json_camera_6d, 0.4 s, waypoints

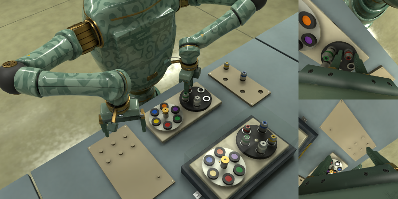R -77 99 893, 8 67 74, -99 14 -1, 108. L 168 -51 1182, 9 68 73, 40 -70 59, 36. Camera 1764, -8 -67 -74
{"right": {"position": [-0.077, 0.099, 0.893], "rotation": [0.108, 0.733, -0.671, -0.991, 0.136, -0.012], "gripper": 0.108}, "left": {"position": [0.168, -0.051, 1.182], "rotation": [-0.910, -0.243, 0.335, 0.404, -0.696, 0.593], "gripper": 0.036}}

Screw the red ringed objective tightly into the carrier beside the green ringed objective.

{"right": {"position": [-0.077, 0.099, 0.893], "rotation": [0.108, 0.733, -0.672, -0.991, 0.136, -0.011], "gripper": 0.108}, "left": {"position": [0.168, -0.051, 1.182], "rotation": [-0.992, 0.125, 0.013, -0.083, -0.730, 0.678], "gripper": 0.036}}
